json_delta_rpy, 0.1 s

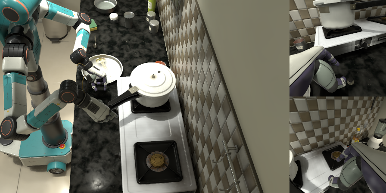R 450 -485 382, 42 39 -82, 65 -76 -4, 26, tips 15 16 122, 15 79 123, 6 36 86, -9 32 78, -18 33 70. L 391 -129 115, 3 -53 -85, -100 -1 -2, 18, tips 15 -22 122, 16 -73 123, 6 -36 86, -9 -32 79, -18 -32 71. Camera 469 -1249 1451, 10 61 -78, 99 -10 5

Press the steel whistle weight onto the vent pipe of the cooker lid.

{"left": {"position": {"x": -0.4, "y": -3.7, "z": -11.4}, "rotation": {"roll": 0.4, "pitch": 0.2, "yaw": -0.1}}}
